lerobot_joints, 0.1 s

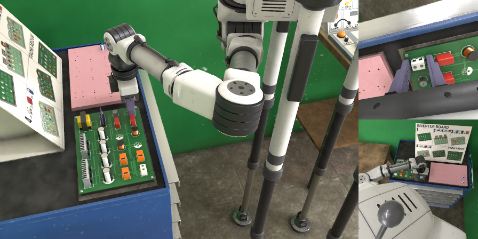R joints -92 98 84 138 -100 -88 -65, 535 124 993, 0 1 -100, -32 95 1, 30. Torso joints 690. Base. Camera 308 914 1732, 8 -71 -70, -100 -10 -2
{"j1.pos": -92.4, "j2.pos": 98.5, "j3.pos": 84.4, "j4.pos": 138.1, "j5.pos": -99.7, "j6.pos": -87.7, "j7.pos": -64.7, "grip.pos": 27, "t1.pos": 689.9, "forward.pos": 0.0, "left.pos": 0.0, "turn_left.pos": 0.0}

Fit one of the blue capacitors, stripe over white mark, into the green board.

{"j1.pos": -92.5, "j2.pos": 98.7, "j3.pos": 83.5, "j4.pos": 138.0, "j5.pos": -100.5, "j6.pos": -88.1, "j7.pos": -64.6, "grip.pos": 33, "t1.pos": 689.9, "forward.pos": -0.1, "left.pos": 0.1, "turn_left.pos": 0.0}
